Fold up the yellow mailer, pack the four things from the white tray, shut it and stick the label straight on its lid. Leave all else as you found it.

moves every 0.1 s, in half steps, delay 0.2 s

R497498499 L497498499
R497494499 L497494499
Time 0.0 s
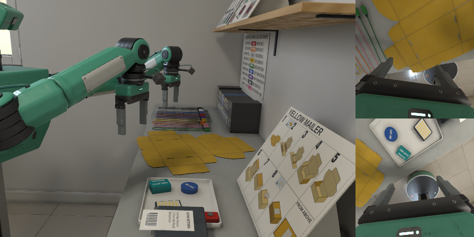C515 R473565457500600500462500407110e415543391 L497572579500600500462500407110e435556636

R497486499e501488502 L497484499e503488498
R496474498e501476502 L497472499e503474498
R496462498e501466502 L496460498e503464498
R496452498e502458503 L496452498e505462497
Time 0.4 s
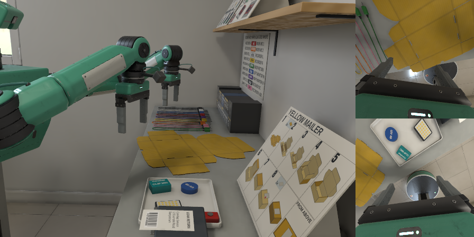C515 R473563457500600500462500407110e415542391 L497570579500600500462500407110e435556636

R497442499e503450505 L497442499e508456495
R497444499e502450503 L497444499e505454497
R497452499e502454503 L497450499e503454498
R497454499e502456503 L497452499e503454498
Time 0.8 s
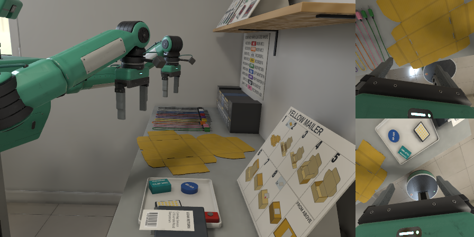C515 R472553457500600500462500407110e415533391 L497560579500600500462500407110e435547636

R497454499e502456503 L497452499e503456498
R497452499e502456503 L496454498e503456498
R497454499e501456502 L496454498e503456498
R497452499e501456502 L497452499e503454498
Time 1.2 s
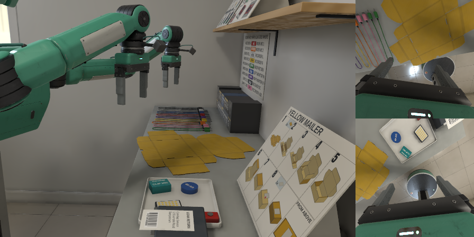C515 R473542457500600500462500407110e415521391 L497549579500600500462500407110e435535635

R496452498e501454502 L497450499e503454498
R496452498e501454502 L497452499e503454498
R497452499e501456502 L496452498e503454498
R497452499e502456503 L497452499e503454498
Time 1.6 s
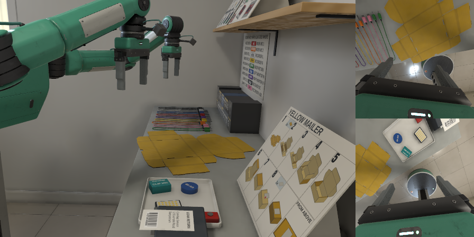C515 R473533457500600500462500407110e415513391 L497540579500600500462500407110e435527636

R497456499e501456502 L497454499e503456498
R496462498e500460500 L497460499e500456500
R496472498e500472500 L496472498e500464500
Re501486502 L496484498e502482499
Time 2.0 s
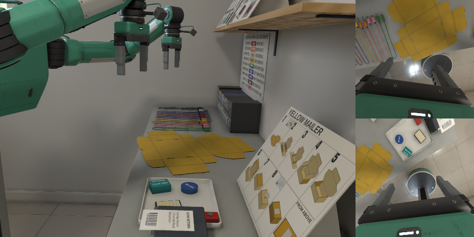C515 R473524457500600500462500407110e415504391 L497531579500600500462500407110e435517636

hold
hold
R497496499
hold
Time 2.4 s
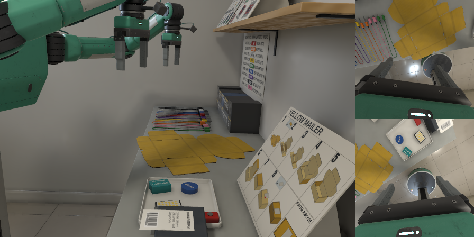C515 R473522457500600500462500407110e415500391 L497529579500600500462500407110e435513636

hold
L497496499 B501500504
B504500514
B507501527
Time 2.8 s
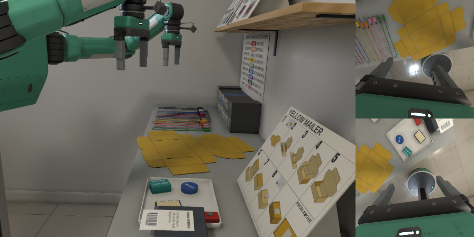C515 R473522457500600500462500407110e415500391 L497529579500600500462500407110e435513636

B510502540
B513502551
B515502561
B517503569
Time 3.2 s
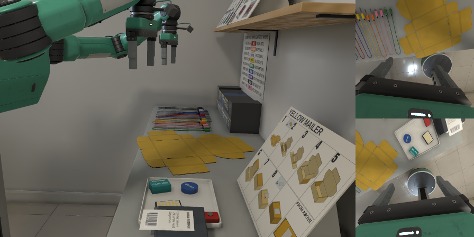C515 R481522472500600500473500404110e432500400 L492529596500600500473500404110e423513645

B518503574
B519503578
B519504579
B519504577
